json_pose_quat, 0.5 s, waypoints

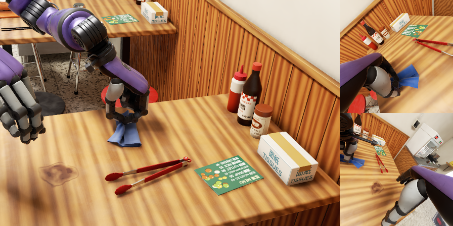R 759 -87 217, 0 0 -100, 100 0 0, 168, tips 26 -18 216, 37 182 218, 7 183 219, -22 184 213, -49 181 180. L 904 294 35, -10 -9 -99, -80 -59 14, 0, tips 22 -72 195, 32 -90 198, 12 -79 110, -18 -75 98, -39 -73 89. Camera 1494 -810 856, -30 80 -53, 91 40 8
{"right": {"position": [0.759, -0.087, 0.217], "rotation": [0.001, -0.707, -0.707, 0.001], "gripper": 0.168, "thumb": [0.026, -0.018, 0.216], "index": [0.037, 0.182, 0.218], "middle": [0.007, 0.183, 0.219], "ring": [-0.022, 0.184, 0.213], "little": [-0.049, 0.181, 0.180]}, "left": {"position": [0.904, 0.294, 0.035], "rotation": [0.064, 0.891, -0.449, -0.025], "gripper": 0.000, "thumb": [0.022, -0.072, 0.195], "index": [0.032, -0.090, 0.198], "middle": [0.012, -0.079, 0.110], "ring": [-0.018, -0.075, 0.098], "little": [-0.039, -0.073, 0.089]}}

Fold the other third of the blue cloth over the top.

{"right": {"rotation": [0.000, -0.707, -0.707, 0.000]}, "left": {"position": [0.858, 0.260, 0.025], "rotation": [-0.002, 0.890, -0.456, 0.002], "thumb": [0.032, -0.089, 0.186], "index": [0.036, -0.072, 0.188], "middle": [0.012, -0.078, 0.110], "little": [-0.038, -0.074, 0.089]}}
